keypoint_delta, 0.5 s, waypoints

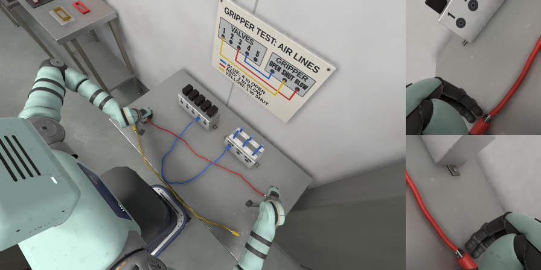R 330 869 107, 13 99 -8, 54 0 84, 25, tips 13 20 104, 18 59 105, 3 57 105. L -241 868 482, -13 99 8, -55 0 -84, 25, tips 13 -20 104, 18 -57 106, 4 -58 105. Base. Camera 882, 4 91 42, 100 -5 0

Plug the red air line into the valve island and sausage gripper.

R500501499509500515492500487t500507500i500490500m500490500 L499500500510500514491500486t500493500i500513499m500510500 B500499500
